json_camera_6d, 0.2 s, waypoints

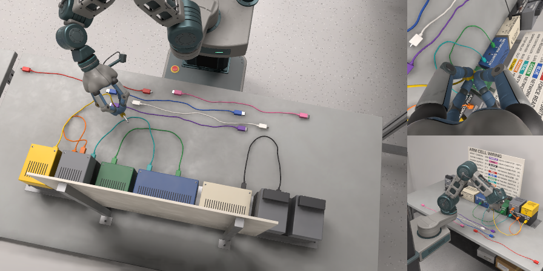R -271 -84 1181, 42 77 48, -26 61 -75, 7, tips 0 -19 155, 9 0 151, 0 8 151, -20 0 156. Base. Camera 1248, 1 -34 -94
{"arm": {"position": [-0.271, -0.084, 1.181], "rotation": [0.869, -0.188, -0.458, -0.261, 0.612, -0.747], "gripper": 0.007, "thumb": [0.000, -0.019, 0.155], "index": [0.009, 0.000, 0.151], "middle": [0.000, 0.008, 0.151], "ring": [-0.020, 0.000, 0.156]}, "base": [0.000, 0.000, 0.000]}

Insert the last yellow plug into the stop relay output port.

{"arm": {"position": [-0.371, -0.075, 1.176], "rotation": [0.839, 0.056, -0.541, -0.494, 0.497, -0.713], "gripper": 0.000, "thumb": [0.000, 0.003, 0.143], "index": [-0.014, 0.000, 0.134], "middle": [0.000, -0.014, 0.135], "ring": [0.016, 0.000, 0.131]}, "base": [0.000, 0.000, 0.000]}
